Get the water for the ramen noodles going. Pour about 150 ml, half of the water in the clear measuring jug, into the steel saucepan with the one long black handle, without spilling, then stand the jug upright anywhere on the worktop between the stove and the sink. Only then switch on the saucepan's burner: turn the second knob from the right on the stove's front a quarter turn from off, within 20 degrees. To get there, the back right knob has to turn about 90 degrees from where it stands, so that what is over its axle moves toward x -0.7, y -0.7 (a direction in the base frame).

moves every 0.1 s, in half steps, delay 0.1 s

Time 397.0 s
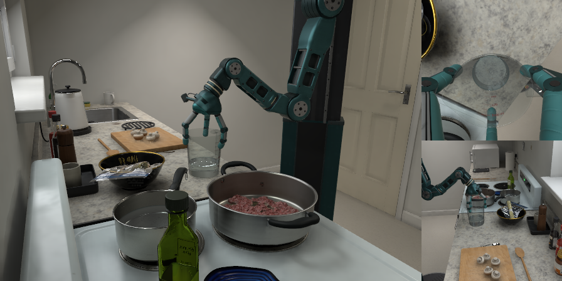C515 R492566504490599509588504547110t500435653i554531653m446531653e568542523

hold
hold
R500498500
R500496500
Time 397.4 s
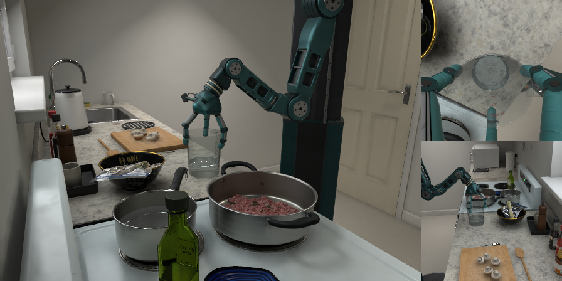C515 R492566504490599509588504547110t500435653i554531653m446531653e568542523

R500490500
R500484500
R498476499
R500472500
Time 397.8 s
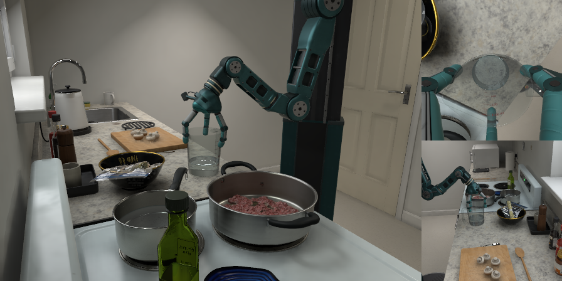C515 R492564504490599509588505547110t500435653i554531653m446531653e568542523

R500468500
R502468501
R500468500
R502470501
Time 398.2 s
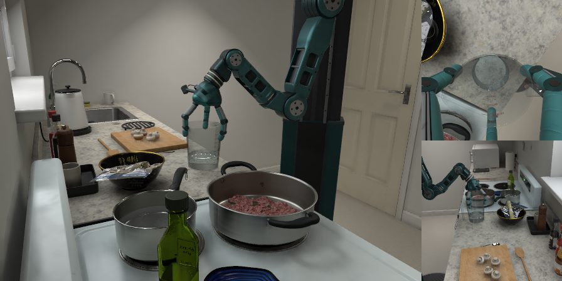C515 R492559504489599509588505547110t500435653i554531653m446531653e565542523

R500470500
R500472500
R501476498
R501480498i458474491m542475491
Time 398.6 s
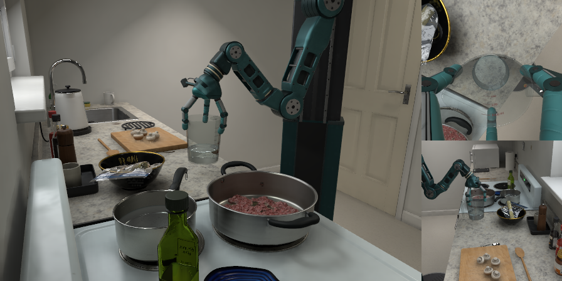C515 R492554504490599509588505547110t500435653i554531653m446531653e562541522

R501486498
R502490501i458474491m542475491
R502494501i458474491m541475491
Ri458474491m541475491
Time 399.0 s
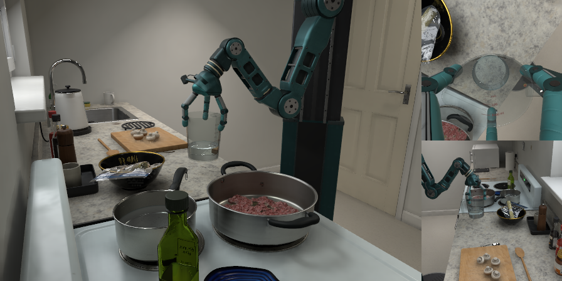C515 R492551504490599509588505547110t500435653i554531653m446531653e560540521

R500496500i458474491m541475491
Ri458474491m541475491
Ri458474491m541475491
Ri458474491m541475491
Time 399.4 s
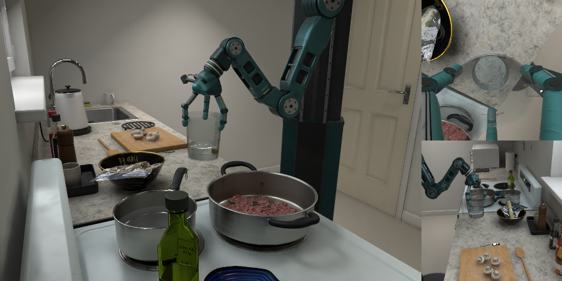C515 R492551504490599509588505547110t500435653i554531653m446531653e560540521

Ri458474491m541475491
Ri458474491m541475491
Ri458474491m541475491
Ri458474491m541475491
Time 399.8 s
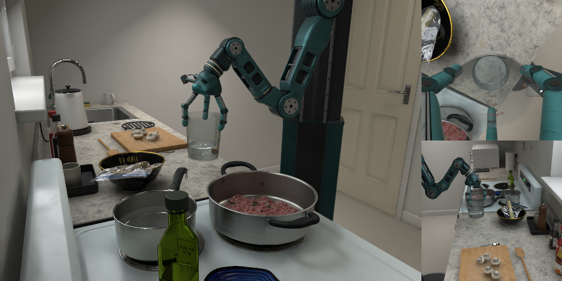C515 R492551504490599509588505547110t500435653i554531653m446531653e560540521

Ri458474491m541475491
Ri458474491m541475491
Ri458474491m541475491
Ri458474491m541475491
Ri458474491m541475491
Ri458474491m541475491
Ri458474491m541475491
Ri458474491m541475491
Ri458474491m541474491
Ri458474491m541474491
Ri458474491m541474491
Ri458473491m541474491
Ri458473491m541474491
Ri458473491m541474491
Ri458473491m541474491
Ri458473491m541474491
Ri458473491m541474491
Ri458473491m541474491
Ri458473491m541474491
Ri458473491m541474491
Ri458473491m541474491
Ri458473491m541474491
Ri458473491m541474491
Ri458473491m541474491
Ri458473491m541474491
Ri458473491m541474491
Ri458473491m541474491
Ri458473491m541474491
Ri458473491m541474491
Ri458473491m541474491
Ri459473491m541474491
Ri459473491m541474491
Ri459473491m541474491
Ri459473491m541474491
Ri459473491m541474491
Ri459473491m541474491
Ri459473491m541474491
R502494501499498502500i459473491m541474491
R502492501499496502500i459473491m541474491
R501490498499496502500i459473491m541474491
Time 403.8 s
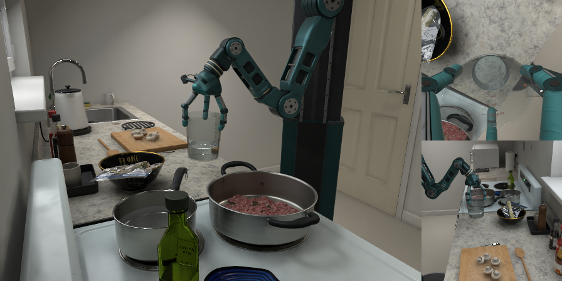C515 R492551504489599509588505547110t500435653i554531653m446531653e560540521

R501488498499496502500i459472491m541474491
R500486496499494502500i459472491m541474491
R501484494499494502500i459472491m541474491
R503484490499492502500i459472491m541474491
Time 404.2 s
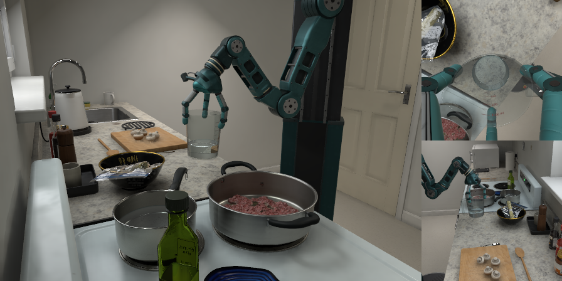C515 R492549504488599508586507550110t500435653i554531653m446531653e559540521

R504484488499490502500i459472491m541474491
R503482486501490503500i459472491m541474491
R501480485500490504500i459472491m541474491
R502480483501490503500i459472491m541474491
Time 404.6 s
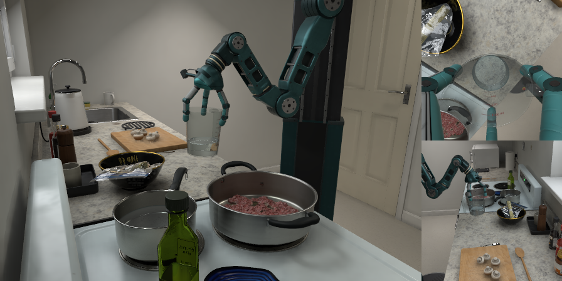C515 R492546501486599507583508555110t500435653i554531653m446531653e558539520

R504480480501488503500i459472491m541474491
R504478475501486503500i459472491m541474491
R504478475504486502500i459472491m541474491
R502476474504486502500i459472491m541474491
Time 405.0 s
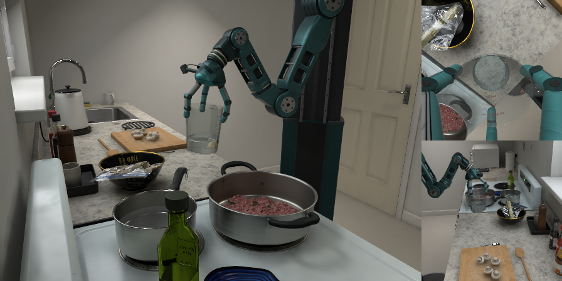C515 R493543497483598506578510562110t500435653i554531653m446531653e556538518

R503476470504486502500i459472491m541474491
R504476468505484503500i459472491m541474491
R504476468506484501500i459472491m541474491
R504478468506484501500i459472491m541474491
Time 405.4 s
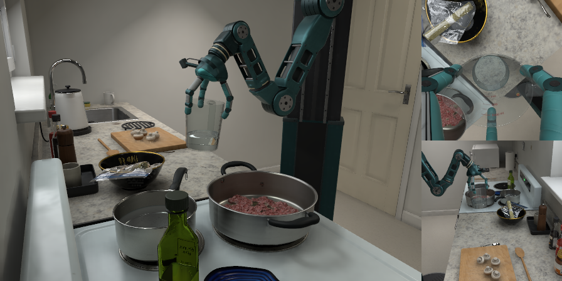C515 R493538491481598507570508571110t500435653i554531653m446531653e553536515

R503478465506482501500i459472491m541474491
R504480463508482502500i459472491m541474491
R502478462508482502500i459472491m541473491
R503478461511480501500i459472491m541473491
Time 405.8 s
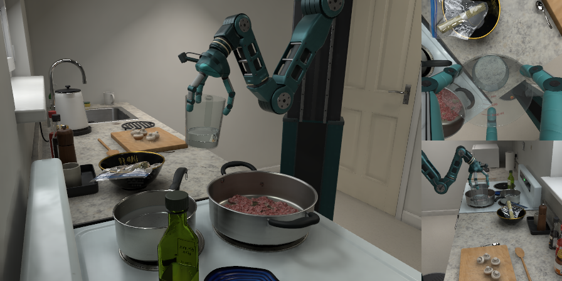C515 R494535485480597509562505578110t500435653i554531653m446531653e550534510

R501478460511480501500i459472491m541473491
R500480457511480501500i459472491m541473491
R498482458511480501500i459472491m541473491
R496484457512480502500i459472491m541473491
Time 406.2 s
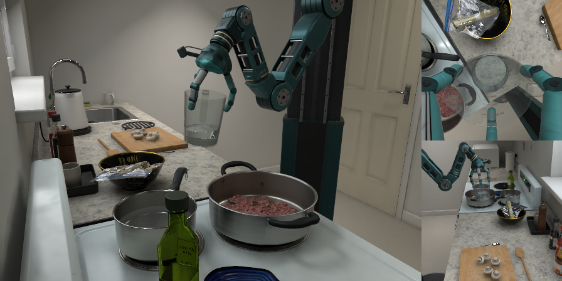C515 R494531476477596514549499587110t500435653i554531653m446531653e547530503

R496486457512480502500i459472491m541473491
R496486457512480502500i459472491m541473491
R494486456512478502500i459472491m541473491
R493490458512478502500i459472491m541473491
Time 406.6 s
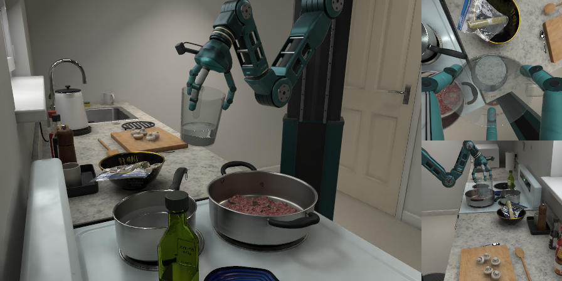C515 R493529468474595519538492592110t500435653i554531653m446531653e545526496

R490490459512478502500i459472491m541473491
R489492458512480502500i459472491m541473491
R487494457512480502500i459472491m541473491
R487496457514478503500i459472491m541473491
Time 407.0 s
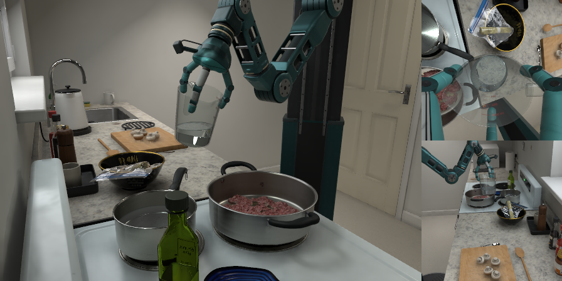C515 R490527458469592524522483596110t500435653i554531653m446531653e544521490

R484496458513478505500i459472491m541473491
R481496458512478504500i459471491m541473491
R480496460512478504500i459471491m541473491
R480496462512478504500i459471491m541473491
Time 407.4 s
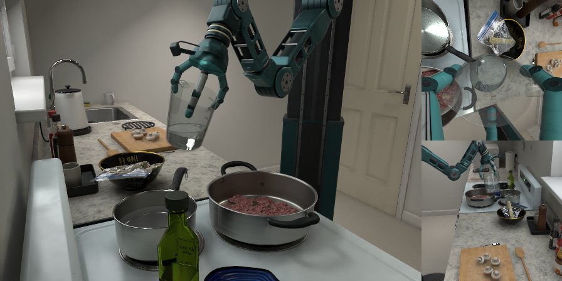C515 R487527450464589527509475596110t500435653i554531653m446531653e543517484

R478496461511480506500i459471491m541473491
R477496463511480506500i459471491m541473491
R477496463511480506500i459471491m541473491
R474496464510480507500i459471491m541473491
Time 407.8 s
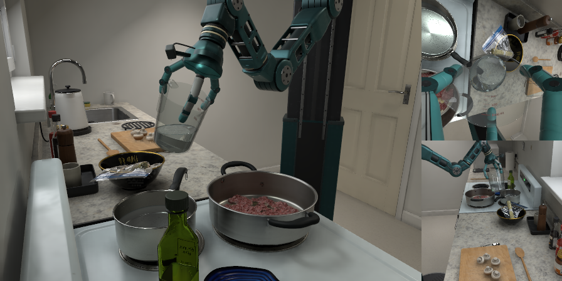C515 R482527441457586528494466594110t500435653i554531653m446531653e541512480

R473496465510480507500i459471490m541473491
R472494467508480506500i459471490m541473491
R474496468508482506500i459471490m540473491
R474496468507482508500i459471490m540473491
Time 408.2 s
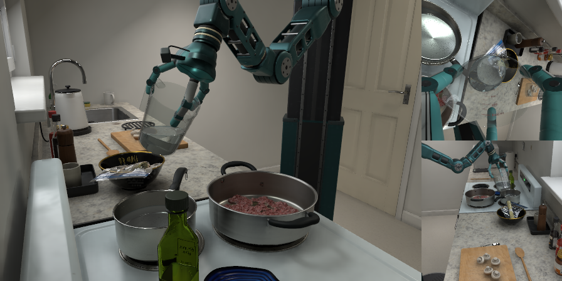C515 R476527434449582527483459590110t500435653i554531653m446531653e540506476

R473496470507482508500i459471490m540473491
R475496471504482509500i460471490m540473491
R476496473504484509500i460471490m540473491
R477496474504484509500i460471490m540473491
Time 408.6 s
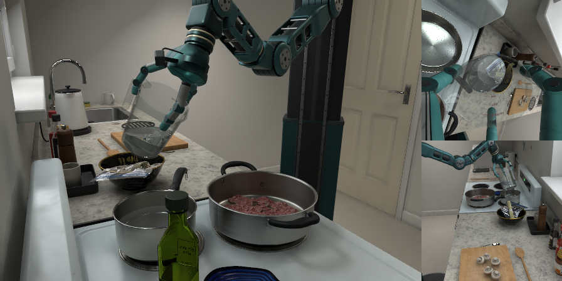C515 R469526427442578524474454585110t500435653i554531653m446531653e538501473

R477494474504486509500i460471490m540473491
R479496475505486507500i460471490m540473491
R480494478505486507500i460471490m540473491
R481496481502488508500i460471491m540473492
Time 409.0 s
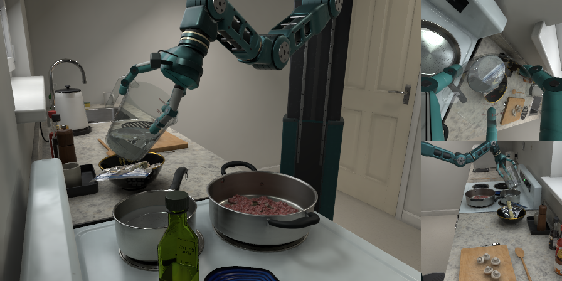C515 R464526421436574521468450580110t500435653i554531653m446531653e537497471

R480496482502490508500i460471491m540473492
R482496483503490506500i460471490m540473491
R485494485503490506500i460471490m540473491
R487496486502490505500i460471491m540473492
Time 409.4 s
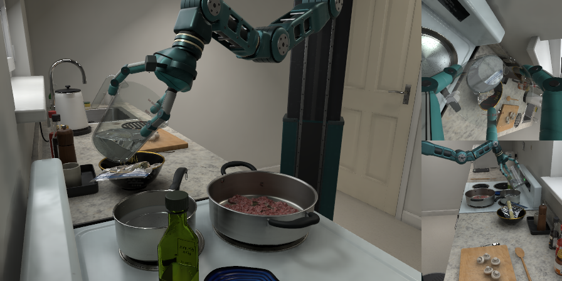C515 R460526417431571517464446576110t500435653i554531653m446531653e535492469

R489496487502492505500i460471491m540473492
R490496490502494505500i460471491m540473492
R493496492500494504500i460471491m540473492
R495496493500496504500i460471491m540473492
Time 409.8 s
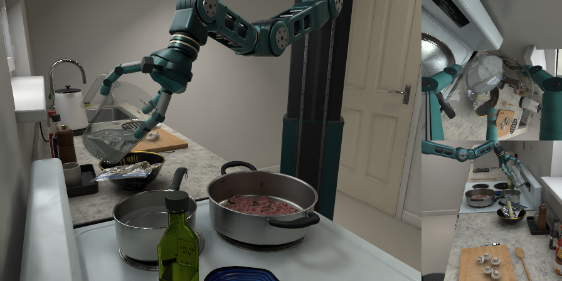C515 R457526415429569514461445574110t500435653i554531653m446531653e534488468

R496496495500496504500i460471491m540472492
R497496496i460471491m540472492
Ri460471491m540472492
R501496498501500503500i460471491m540472491
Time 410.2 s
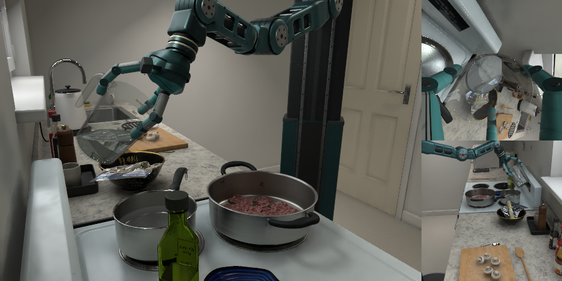C515 R456526413427567512460444572110t500435653i554531653m446531653e534487468

Ri460471491m540472491
Ri460471491m540472491
Ri460471491m540472491
Ri460471491m540472491
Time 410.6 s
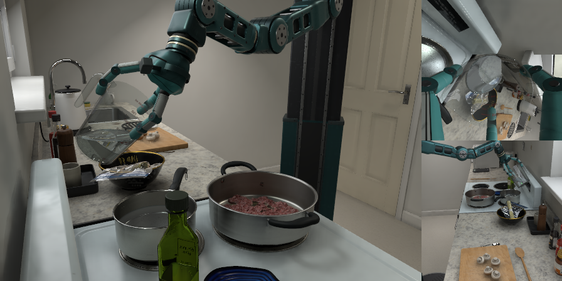C515 R455526413427567512460443572110t500435653i554531653m446531653e534487468

Ri460471491m540472491
R501496503i460471491m540472492
R503496504i460471491m540472492
Rt500529499i460471491m540472491
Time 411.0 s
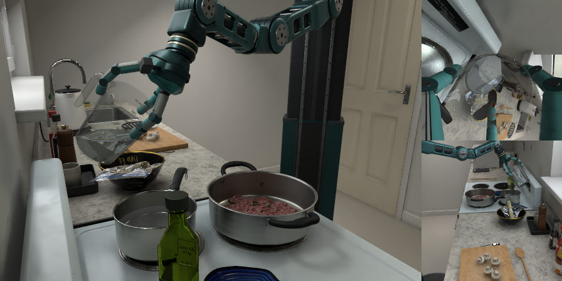C515 R455526413427567512460443572110t500435653i554531653m446531653e534487468

Ri460471491m540472491
Ri460471491m540472491
Ri460471491m540472491
R502500501i460471491m540472491
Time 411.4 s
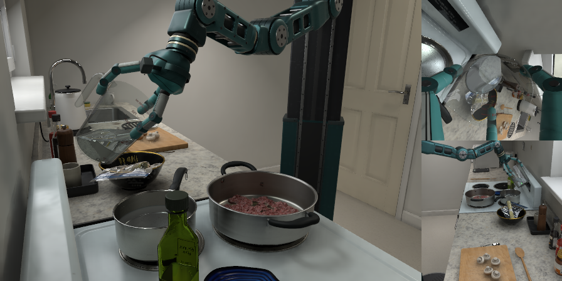C515 R456526413427567512460444572110t500435653i554531653m446531653e534488468

R502512501i460471491m540472491e499512497
R502530501i460471491m540472491e501526498
R503540499i460471491m540472491e501534498
R501536498i460471491m540472491e501534498
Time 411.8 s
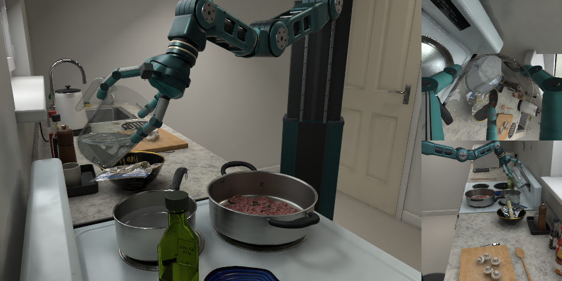C515 R456529413427567512460443572110t500435653i554531653m446531653e534490468

R502532501i460471491m540472491e499536497
R502528501i460471491m540472491e498534499
R502526501i460471491m540472491e499532497
R502526501i460471491m540472491e499532497
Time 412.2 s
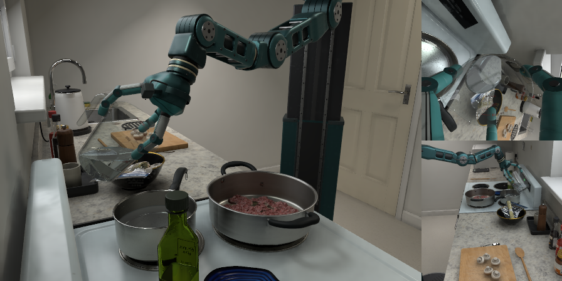C515 R456537413427567512460443572110t500435653i554531653m446531653e534497468

R502528501i460471491m540472491e501534498
R502526501i460471491m540472491e501534498
R502516501i460471491m540472492e497532496
Ri460471491m540472492e500520496
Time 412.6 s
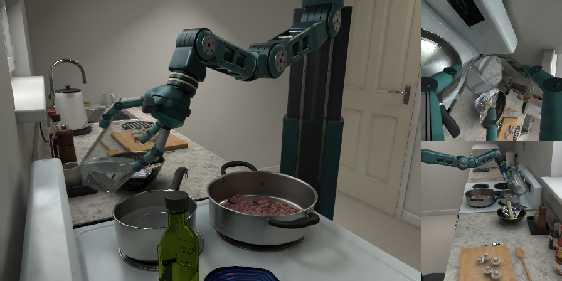C515 R456544413427567512460443572110t500435653i554531653m446531653e534504468

Ri460471491m540472491
Ri460471491m540472491
Ri460471491m540472491
Ri460471491m540472492
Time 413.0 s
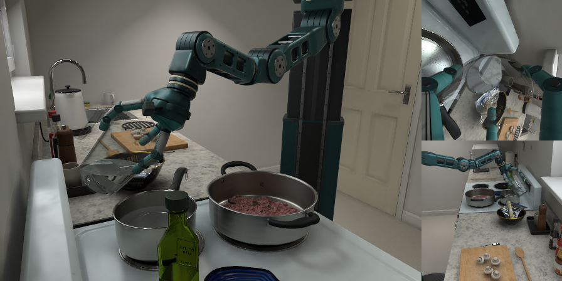C515 R455544413427567512460443572110t500435653i554531653m446531653e534506468

Ri460471491m539472492
Ri460471491m539472491
Ri460471491m539472491
Ri460471491m539472492
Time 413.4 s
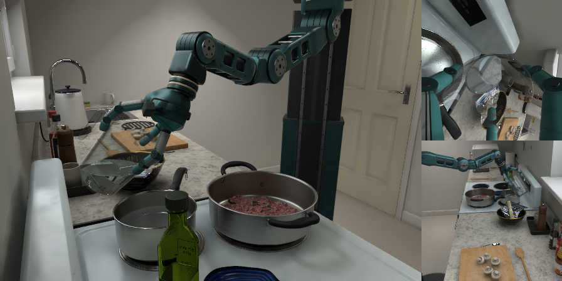C515 R456544413427567512460443572110t500435653i554531653m446531653e534506468

Ri460471491m539472492
Ri460471491m539472492
Ri460471491m539472492
Ri460471491m539472492
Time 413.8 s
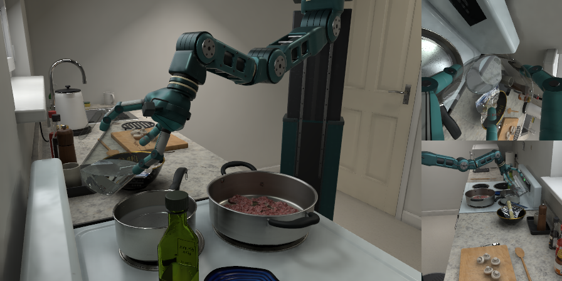C515 R456544413427567512460443572110t500435653i554531653m446531653e534506468

Ri460471491m539472492
Ri460471491m539472492
Ri460471491m539472492
Ri460471491m539472492
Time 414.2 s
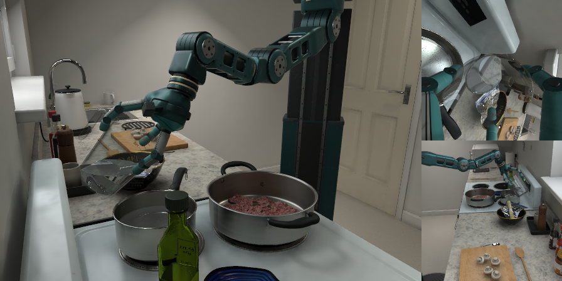C515 R456545413427567512460443572110t500435653i554531653m446531653e534506468

Ri460471491m539472492
Ri460471491m539472492
Ri460471491m539472492
Ri460471491m539472492
Ri460471491m539472492
Ri460471491m539472492
Ri461471491m539472492
Ri461471491m539472492
Ri461471491m539472492
Ri461471491m539472492
Ri461471491m539472492
Ri461471491m539472492
Ri461471491m539472492
Ri461471491m539472492
Ri461471491m539472492
Ri461471491m539472492
Ri461471491m539472492
Ri461471491m539472492
Ri461470491m539472492
Ri461470491m539472492
Ri461470491m539472492
Ri461470491m539472492
Ri461470491m539472492
Ri461470491m539472492
Ri461470491m539472492
Ri461470491m539472492
Ri461470491m539472492
Ri461470491m539472492
Ri461470491m539472492
Ri461470491m539472492
Ri461470491m539472492
Ri461470491m539472492
Ri461470491m539472492
Ri461470491m539472492
Ri461470491m539472492
Ri461470491m539472492
Ri461470491m539472492
Ri461470491m539472492
Ri461470491m539472492
R502498501501500503500i461470491m538472492
R502498501503500504500i461470491m538472492
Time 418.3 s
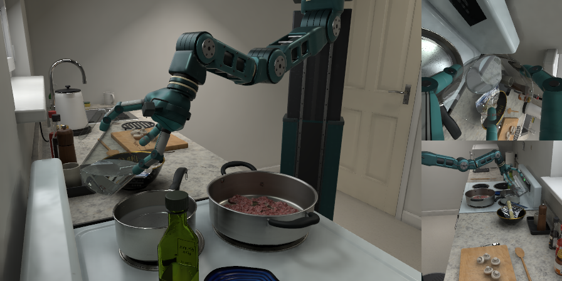C515 R456545413427567512460443572110t500436653i554531653m446531653e534506468

R504500500502500505500i461470491m538472492
R504500497502500505500i461470491m538472492
R503502499503500506500i461470491m538472492
R503500499502500508500i461470491m538472492
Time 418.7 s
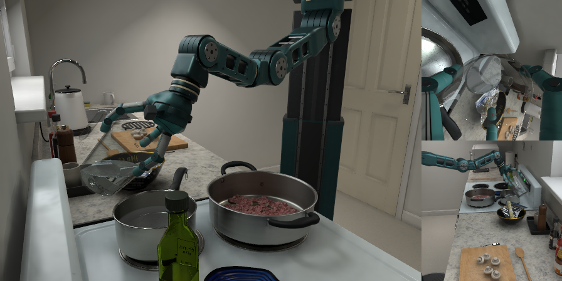C515 R456545413425565513461442571110t500436653i554531653m446531653e535507468

R504504500502500508500i461470491m538472492
R504504497502500508500i461470491m538472492
R501502498503500511500i461470491m538472492
R501504498503500511500i461470491m538472492
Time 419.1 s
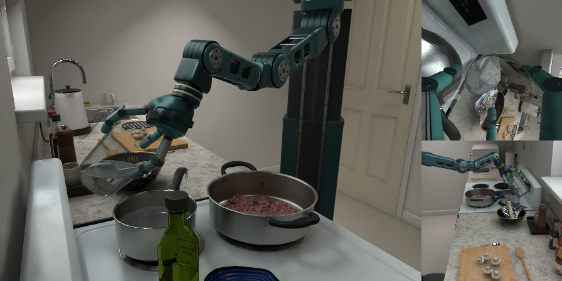C515 R456546412422561514464439570110t500436653i554531653m446531653e536509468

R501504498504500509500i461470491m538472492
R502502496502500508500i461470491m538472492
R503502499502500508500i461470491m538472492
R503504499502500508500i461470491m538472492
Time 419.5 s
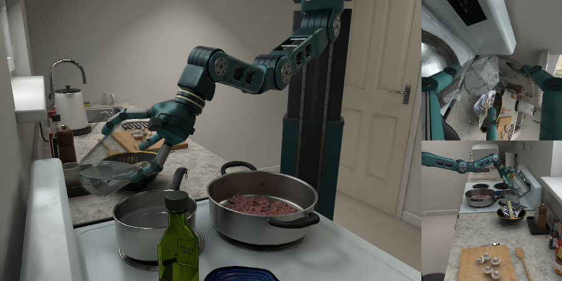C515 R456547412419557515468436569110t500436653i554531653m446531653e538510467

R503502499502500508500i461470491m538472492
R503502499503500506500i461470491m538472492
R503500499502500505500i461470491m538472492
R503500499502500505500i461470491m538472492
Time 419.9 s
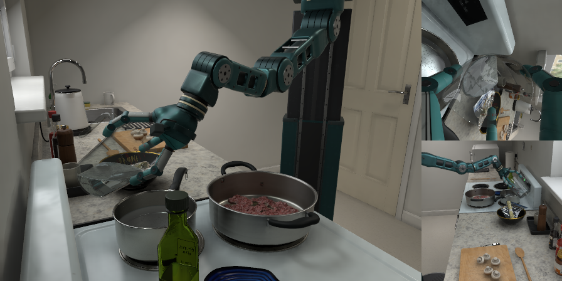C515 R456549412417553516470433568110t500435653i554531653m446531653e539512467

R503500499502500505500i461470491m538472492
R503500499502500505500i461470491m538471492
R504498502502500505500i461470491m538471492
R504498502502500505500i461470491m538471492
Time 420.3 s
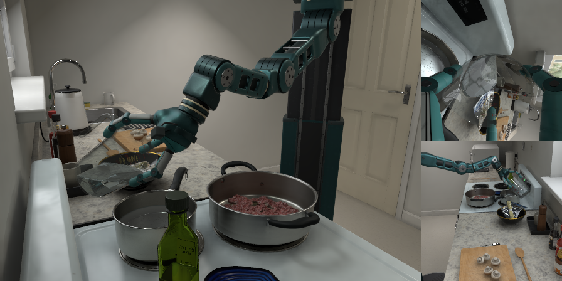C515 R456549411415551516472432568110t500435653i554531653m446531653e540512466

R503498499502500505500i461470491m538471492
R503500499502500505500i461470491m538471492
Ri461470491m538471492
R504498502502500505500i461470491m538471492
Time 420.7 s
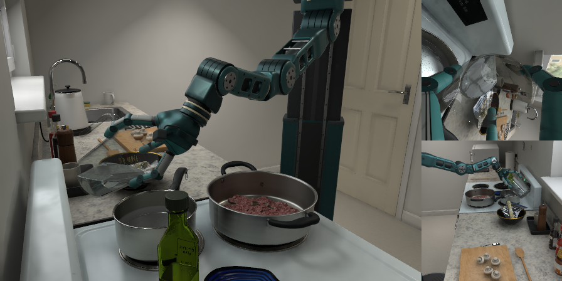C515 R456550411414549517474431567110t500435653i554531653m446531653e541513466

R504498500i462470491m538471492
R504500500502500505500i462470491m538471492
Ri462470491m538471492
R504498502502500505500i462470491m538471492
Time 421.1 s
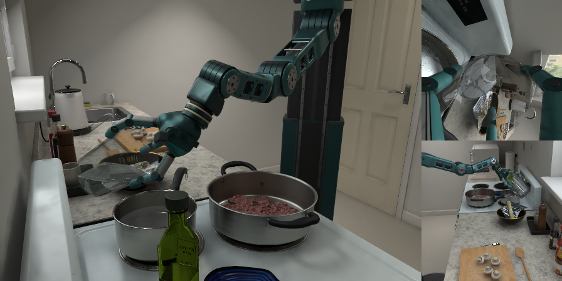C515 R456550411413546517476429567110t500436653i554531653m446531653e541514466

Ri462470491m538471492
R504498500i462470491m538471492
R503498499503500504500i462470491m538471492
R503498499i462470491m538471492
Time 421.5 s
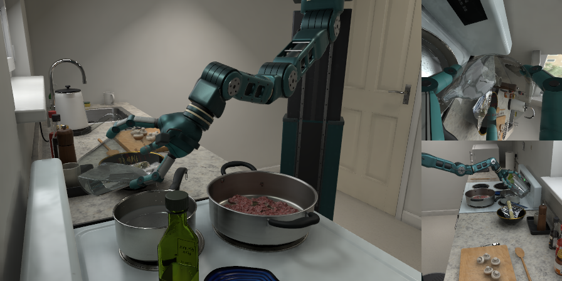C515 R457550411412545517477429566110t500436653i554531653m446531653e542515467

R503498499502500505500i462470491m538471492
Ri462470491m538471492
Ri462470491m538471492
R502496501501500503500i462470491m538471492
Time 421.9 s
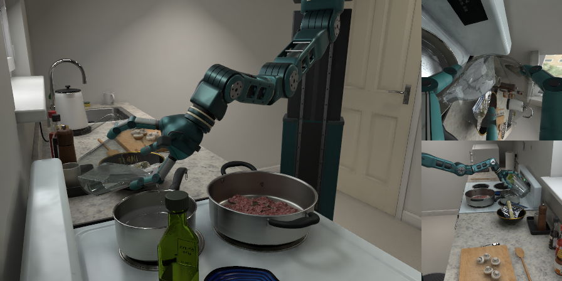C515 R457550411412543518478428565110t500436653i554531653m446531653e543515466

Ri462470491m538471492
R504498502502500505500i462470491m538471492
Ri462470491m538471492
R504498500i462470491m538471492
